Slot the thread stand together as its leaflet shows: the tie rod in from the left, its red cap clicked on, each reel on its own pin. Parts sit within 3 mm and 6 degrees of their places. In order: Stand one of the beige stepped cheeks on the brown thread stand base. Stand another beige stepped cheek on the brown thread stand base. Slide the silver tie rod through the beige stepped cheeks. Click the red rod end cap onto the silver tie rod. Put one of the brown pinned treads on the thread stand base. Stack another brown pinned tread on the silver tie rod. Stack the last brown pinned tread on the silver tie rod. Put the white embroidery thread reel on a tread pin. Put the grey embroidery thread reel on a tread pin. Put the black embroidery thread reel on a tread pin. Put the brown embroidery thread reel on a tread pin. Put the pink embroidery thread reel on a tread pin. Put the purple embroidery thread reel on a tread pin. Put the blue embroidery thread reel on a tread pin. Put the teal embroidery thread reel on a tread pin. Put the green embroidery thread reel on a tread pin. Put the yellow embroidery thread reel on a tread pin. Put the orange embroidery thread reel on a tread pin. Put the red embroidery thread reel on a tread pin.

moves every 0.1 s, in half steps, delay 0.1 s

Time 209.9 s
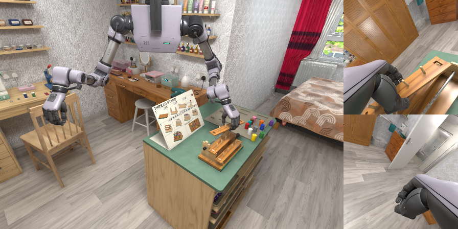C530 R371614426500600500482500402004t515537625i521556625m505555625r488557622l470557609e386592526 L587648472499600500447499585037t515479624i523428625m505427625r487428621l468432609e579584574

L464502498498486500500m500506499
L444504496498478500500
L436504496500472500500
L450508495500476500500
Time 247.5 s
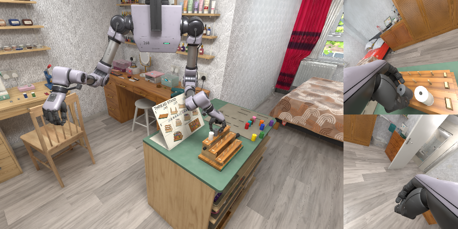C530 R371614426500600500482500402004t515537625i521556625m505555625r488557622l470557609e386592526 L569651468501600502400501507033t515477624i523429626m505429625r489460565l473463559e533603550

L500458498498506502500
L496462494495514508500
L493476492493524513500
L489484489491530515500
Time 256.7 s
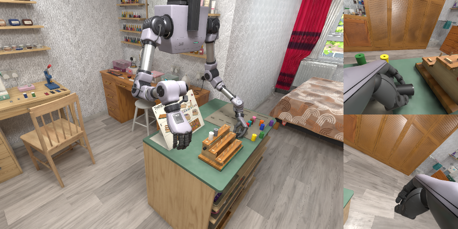C530 R512614388500600500548500412004t515537625i521556625m505555625r488557622l470557609e460592474 L621689508449577460428488569011t514473624i522436625m505456572r489460564l473463558e579602587

L500474500t503488497m500500497r500500497l500500498
L500460500i499511497m500500497r500500497l500500498
L502452500
L502456500m500500497r500499497l500500498
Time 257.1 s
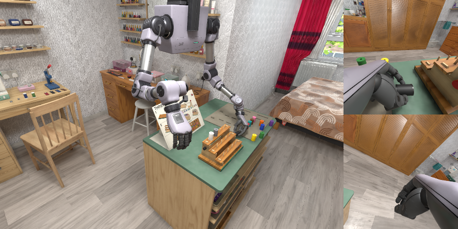C530 R512614388500600500548500412004t515537625i521556625m505555625r488557622l470557609e460592474 L621684508449577461428488569011t514472624i522436625m505456569r489460561l473463555e577602590

L502466498
L500484498m500500497r500499497l500499498
hold
Lm500499498r500499499l500499498
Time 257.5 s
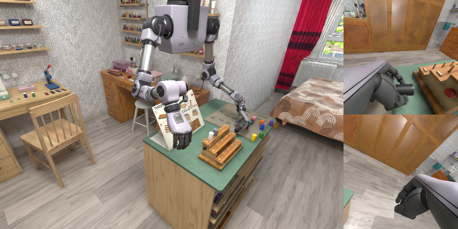C530 R512614388500600500548500412004t515537625i521556625m505555625r488557622l470557609e460592474 L621677507449577461428488569011t514472624i522436626m505456565r488459557l473462553e575602594

hold
L500500500500502498500
L500500500499506490500m500500499r500499499l500499499
L498502500497510482500
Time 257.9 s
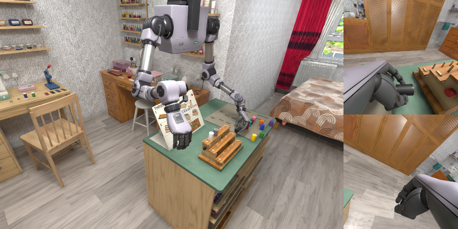C530 R512614388500600500548500412004t515537625i521556625m505555625r488557622l470557609e460592474 L621677508450577461429489570011t514472624i522436626m505455563r488458556l473461551e575602594

L496504498496516476500
L498504498496520472500
L500504498496520468500
L498504500496520468500
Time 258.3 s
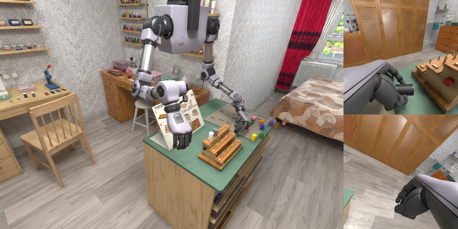C530 R512614388500600500548500412004t515537625i521556625m505555625r488557622l470557609e460592474 L621678507461585464438504578011t514472624i522436626m505455563r488457555l472461551e574602594

L496504498496520470500
L498504498496520470500
L496504498496520468500
L496504500496520468500
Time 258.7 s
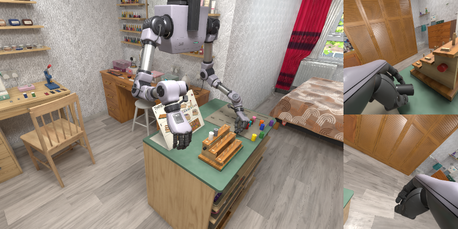C530 R512614388500600500548500412004t515537625i521556625m505555625r488557622l470557609e460592474 L621679507477591466453520586011t514472624i522436626m505455563r488457555l472461551e572602594

L496504500498520468500
L496502498498520470500
L494502498498520470500
L496502498498520468500
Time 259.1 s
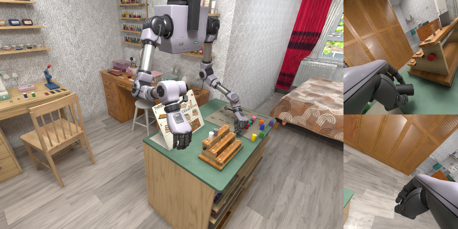C530 R512614388500600500548500412004t515537625i521556625m505555625r488557622l470557609e460592474 L621680507494594467473531591011t514472624i522436626m505455563r488457555l472461551e570602595

L496504498498520468500
L496502498498520468500
L496502498498520468500
L494502498498520468500
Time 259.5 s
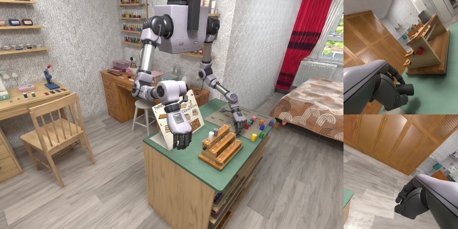C530 R512614388500600500548500412004t515537625i521556625m505555625r488557622l470557609e460592474 L621680507512593465496536593011t514472624i522436626m505455563r488457555l472461551e569602596

L494502498498520470500
L494502498498520468500
L496502500500518468500t504489497i499512496l500499500
L494502500500518468500
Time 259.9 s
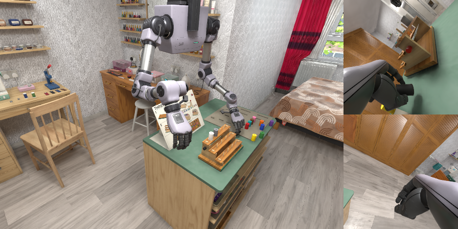C530 R512614388500600500548500412004t515537625i521556625m505555625r488557622l470557609e460592474 L620680506528587461518536592011t514472624i522436626m505455563r488457555l472460551e568602597

L496502498498520468500
L496502498500520466500
L496500500500518468500
L494502500500518468500
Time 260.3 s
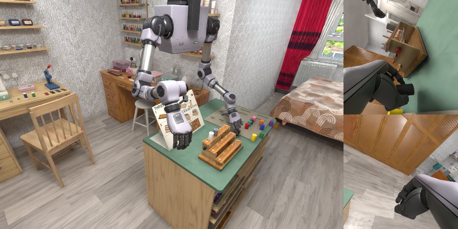C530 R512614388500600500548500412004t515537625i521556625m505555625r488557622l470557609e460592474 L620680506543578455539529588012t515473624i522436625m505455563r488457555l472460551e567601597

L496504500500520468500
L496506500500518472500
L498512500501512478500
L500522500499508488500
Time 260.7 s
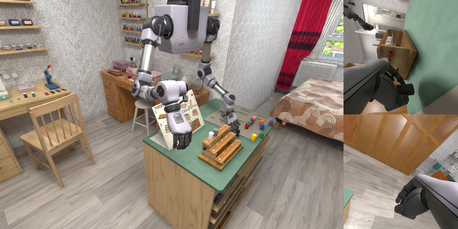C530 R512614388500600500548500412004t515537625i521556625m505555625r488557622l470557609e460592474 L619681505553567449555518581012t516473624i522436625m505455563r488457555l472460551e567601598

L500526500500504496500
L502524500
L500514500500500500500
Lt501488497i499511497
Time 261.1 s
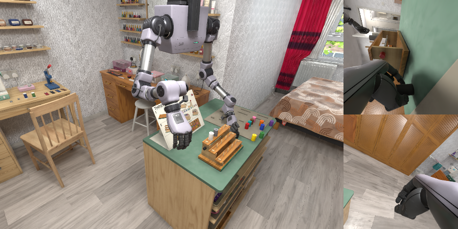C530 R512614388500600500548500412004t515537625i521556625m505555625r488557622l470557609e460592474 L619686505554565447558516580011t515473624i522436625m505455563r488457555l472460551e570602595

L500502502
hold
Lt502493499i499507498
Lt501499500i500501500
Lt500501500i500499500
hold
Lt501501500i500499500
Lt501501500
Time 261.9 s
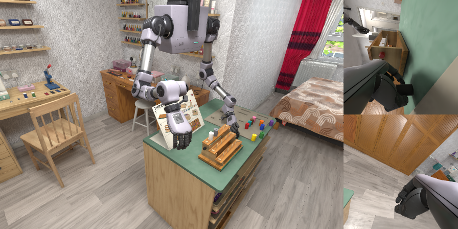C530 R512614388500600500548500412004t515537625i521556625m505555625r488557622l470557609e460592474 L619686505555565447558516580014t514474624i522434626m505455563r488457555l472460551e570602595

Lt501504500i501496500
Lt501507500i501492500m500501505r500502504l500502503
Lt500506500m500501506r500503506l500501504
Lt500503500m500500506r500503507l500501504
Lm500500506r500501506l500501505
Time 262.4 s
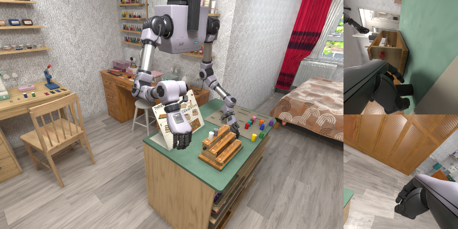C530 R512614388500600500548500412004t515537625i521556625m505555625r488557622l470557609e460592474 L619686505555565447558516580024t515481624i523427626m505456568r489460560l473461554e570602595

Lm500500505
Lr500499503l500501503
Lm500500502
Ll500500501
Ll500500501
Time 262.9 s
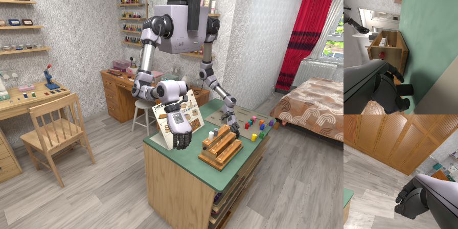C530 R512614388500600500548500412004t515537625i521556625m505555625r488557622l470557609e460592474 L619686505555565447558516580024t515481624i523426626m505457574r489460566l473462559e570602595

hold
L496492502
L491470511
L485446517502500506500
L485428521505500520500
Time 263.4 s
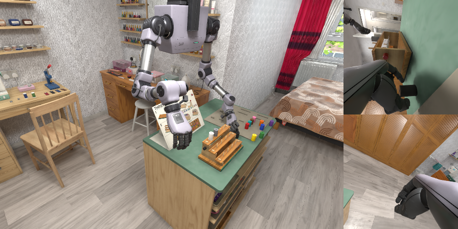C530 R512614388500600500548500412004t515537625i521556625m505555625r488557622l470557609e460592474 L618682507554566447558516580024t515481624i523426626m505457574r489460566l473462560e568601598

L493420518508498530500
L501422514512494533500
L504432506514492533500
L508438497516490533500
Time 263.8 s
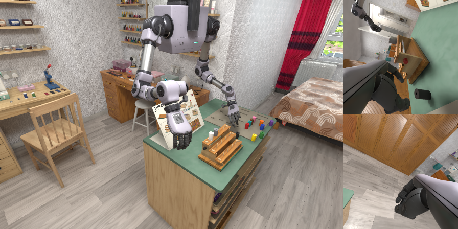C530 R512614388500600500548500412004t515537625i521556625m505555625r488557622l470557609e460592474 L616666511539580454552522583024t515481624i523426626m505457574r489460566l473462560e563599607

L510452495516490527500
L508464493511490521500
L506478496509494513500
L502490498504496506500
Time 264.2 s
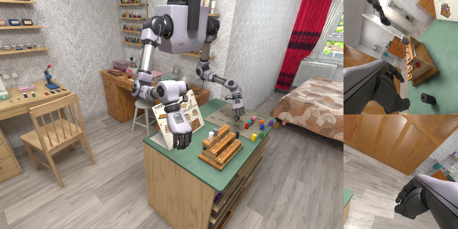C530 R512614388500600500548500412004t515537625i521556625m505555625r488557622l470557609e460592474 L617656510526590465542522588024t515481624i523426626m505457574r489460566l473462560e565599606

L500498500
hold
hold
Li500499500
Lt500506501i501493501m500500508
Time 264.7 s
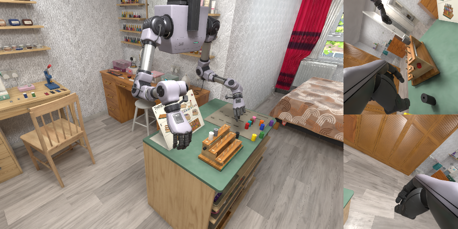C530 R512614388500600500548500412004t515537625i521556625m505555625r488557622l470557609e460592474 L617656510525591467540522589024t515481624i523426626m505457574r489460566l473462560e565599606

Lt500516501i501484501m500492528
Lt500525500i502475500m500465546
Lt500524498i502477498m500443539
Lt500516497i501486497m500449519
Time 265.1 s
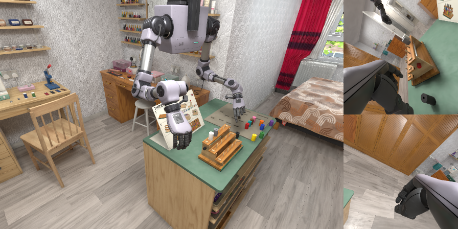C530 R512614388500600500548500412004t515537625i521556625m505555625r488557622l470557609e460592474 L617656510525591467540521589067t515502625i525403627m505436616r489460566l473462560e565599606

Lm500471503
Lm500489499
Lm500496500
hold
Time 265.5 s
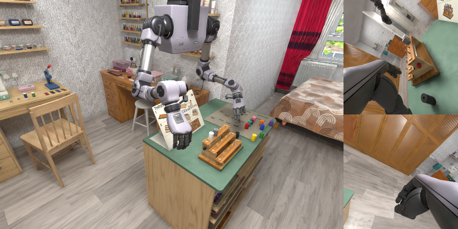C530 R512614388500600500548500412004t515537625i521556625m505555625r488557622l470557609e460592474 L617656510525591467540522589096t515512623i526394624m505395625r489460566l473462560e565599606

L500502498504496506500
L502504494509492509500t501496501i500501500m500502500
L503506490513486515500m500501500
L503510488515482519500t500488502i500504501m500504500r500500499l500500499
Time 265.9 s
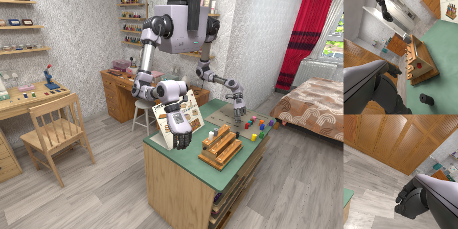C530 R512614388500600500548500412004t515537625i521556625m505555625r488557622l470557609e460592474 L617656510522593471536520591096t515510623i526395625m505395625r489460566l473462560e565600604

L505516488517478519500t500496501m500501500r500501500l500501500
L507522486517476519500t500496500i499507501m500504500l500500501
L509530483517476519500t500495500i499509500m500506500l500500501
L509538485517474517500t500491500i499510500m500509500
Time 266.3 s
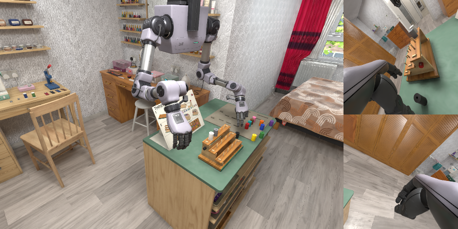C530 R512614388500600500548500412004t515537625i521556625m505555625r488557622l470557609e460592475 L618661507511598487517511598088t515503625i525402626m505398625r489460566l473463560e564602595

L509546485515474515500t500490500i499509500m500510500r500499500
L507552487515476515500t500490500i499510500m500511500
L505552492511484509500t500489500i499510500m500511500
L502548496504492502500t500490500i499511500m500511500
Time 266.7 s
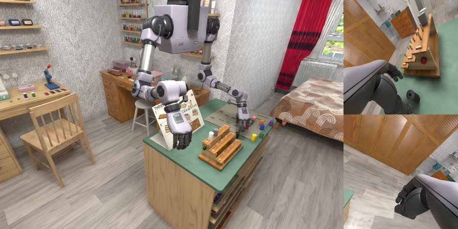C530 R512614388500600500548500412004t515537625i521556625m505555625r488557622l470557609e460592475 L620672505500600499498501600062t515491625i524415626m505412625r489460566l473463560e566603585

L500530500t500491500i499506500m500511500
Lt500498500i500505500m500505500
L500500500500500500500t500498500i500504500m500505500
Lt500496499i500504499m500503499r500500499l500500499
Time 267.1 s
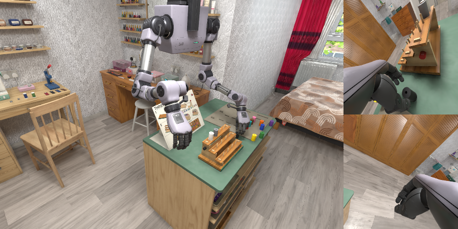C530 R512614388500600500548500412004t515537625i521556625m505555625r488557622l470557609e460592474 L620677505500600500496500600044t515482625i523424626m505422625r489460566l473463560e567603582

Lt501486497i499508498m500508498r500500497l500500497
L500506502t500499500i500501500m500502500r500501500l500500499
L498518504i500498501l500500501
L498526504r500500502
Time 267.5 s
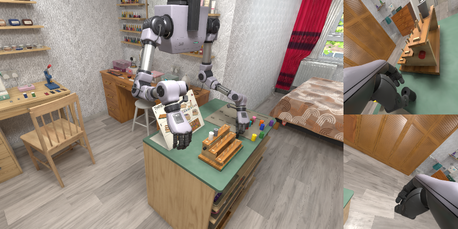C530 R512614388500600500548500412004t515537625i521556625m505555625r488557622l470557609e460592474 L620678505500600500496500600032t516476624i523429625m505428625r489460565l473463558e567603582

L500526502
L500520502
hold
L500502500
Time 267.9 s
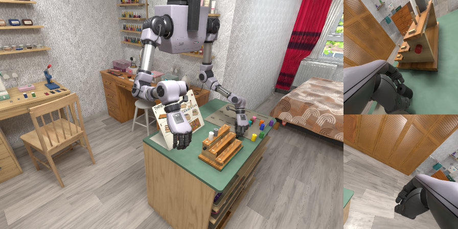C530 R512614388500600500548500412004t515537625i521556625m505555625r488557622l470557609e460592474 L620683506500600500496500600038t515480625i523427626m505427625r489460566l473462560e568603581

Lt500497500i500502500m500501500
Lt500494500i499505500m500504500
Lt500494500i499506500
Lt500495500i499506500m500505500
Lt500496500m500505500
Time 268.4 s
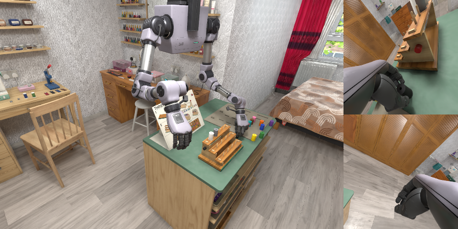C530 R512614388500600500548500412004t515537625i521556625m505555625r488557622l470557609e460592474 L620683506500600500496500600029t515475625i522431626m505430625r489460566l473462560e568603581

Lt500499500m500501500
Lt500494499i500503499m500501500r500500498l500500499
Lr500500497l500500497
Lt500497499r500500497
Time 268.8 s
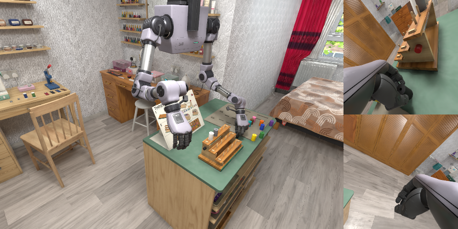C530 R512614388500600500548500412004t515537625i521556625m505555625r488557622l470557609e460592474 L620683506500600500496500600024t515472625i522434626m505433625r489460566l473462560e568603581

L500490500t501497499i500504499m500501499r500500497l500500497
L500478500l500499498
L500462500t501496499r500499498
L500450500
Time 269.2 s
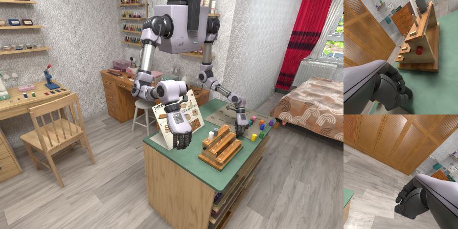C530 R512614388500600500548500412004t515537625i521556625m505555625r488557622l470557609e460592474 L620680506500600500496500600022t515472624i522434625m505434624r489460562l473462556e567603582

L500452500t500494499i500505499m500502500r500499498l500500499
L502458500t500493499l500499498
L500476500i500506499r500499497
L500492500t501493498i500505499l500499498
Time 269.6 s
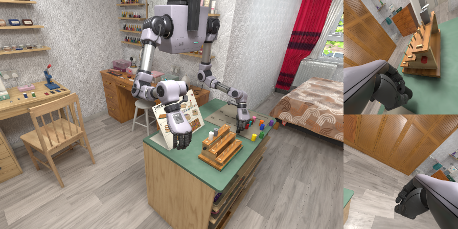C530 R512614388500600500548500412004t515537625i521556625m505555625r488557622l470557609e460592474 L620670505500600500496500600022t515471624i522435625m505434625r488459560l473461554e565603584

Lt501495499i500504499
Lt501497499i500503499m500501500r500500501l500501500
Lr500501502l500501501
Ll500501502
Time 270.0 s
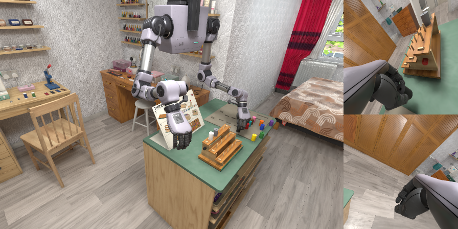C530 R512614388500600500548500412004t515537625i521556625m505555625r488557622l470557609e460592474 L620669505500600500496500600022t515471624i522435625m505434625r488458558l472461553e565603584

L500492502r500501502
L500476506502496500500
L501456512502492500500
L501434514504490500500
